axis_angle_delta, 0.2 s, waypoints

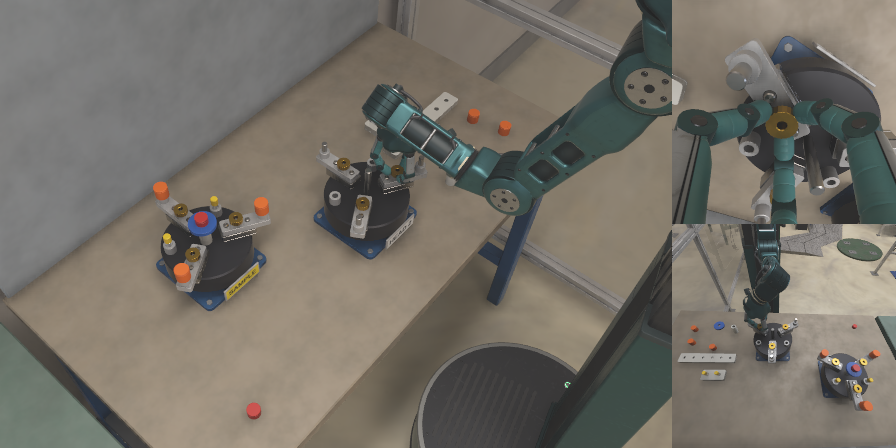R 455 -89 135, 0 0 -100, 20 98 0, 22, tips 0 -21 152, 15 9 153, -17 10 153. Camera 120 824 1221, 28 -53 -80, -88 -47 1

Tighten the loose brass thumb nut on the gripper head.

position: 0.0 -0.1 0.0; rotation: 0.05 0.74 0.67 0.1; gripper: 2.2; thumb: 0.0 -0.1 0.0; index: 0.1 0.0 0.0; middle: -0.1 0.0 0.0
